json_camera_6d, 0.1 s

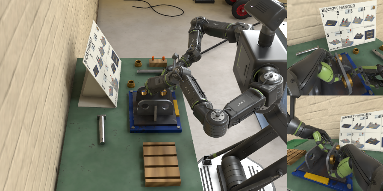R 122 -48 1904, -19 96 -19, -96 -23 -17, 31, tips 15 15 124, 15 78 125, 6 43 74, -10 41 66, -21 40 59. L 51 -33 1849, -5 37 93, 100 -1 5, 29, tips 15 -16 124, 15 -77 125, 6 -43 74, -10 -40 66, -21 -39 59. Base. Camera 2072, 3 -79 -61
{"right": {"position": [0.122, -0.048, 1.904], "rotation": [0.210, -0.146, -0.967, -0.958, -0.226, -0.174], "gripper": 0.031, "thumb": [0.015, 0.015, 0.124], "index": [0.015, 0.078, 0.125], "middle": [0.006, 0.043, 0.074], "ring": [-0.010, 0.041, 0.066], "little": [-0.021, 0.040, 0.059]}, "left": {"position": [0.051, -0.033, 1.849], "rotation": [-0.029, -0.928, 0.372, 0.998, -0.010, 0.054], "gripper": 0.029, "thumb": [0.015, -0.016, 0.124], "index": [0.015, -0.077, 0.125], "middle": [0.006, -0.043, 0.074], "ring": [-0.010, -0.040, 0.066], "little": [-0.021, -0.039, 0.059]}, "base": [0.000, 0.000, 0.000]}

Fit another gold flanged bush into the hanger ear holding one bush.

{"right": {"position": [0.122, -0.053, 1.909], "rotation": [0.210, -0.146, -0.967, -0.958, -0.226, -0.174], "gripper": 0.031, "thumb": [0.015, 0.014, 0.124], "index": [0.015, 0.078, 0.126], "middle": [0.006, 0.043, 0.074], "ring": [-0.010, 0.041, 0.065], "little": [-0.021, 0.040, 0.059]}, "left": {"position": [0.051, -0.033, 1.849], "rotation": [-0.029, -0.928, 0.372, 0.998, -0.010, 0.054], "gripper": 0.029, "thumb": [0.015, -0.015, 0.124], "index": [0.015, -0.077, 0.125], "middle": [0.006, -0.044, 0.073], "ring": [-0.010, -0.040, 0.065], "little": [-0.021, -0.039, 0.059]}, "base": [0.000, 0.000, 0.000]}
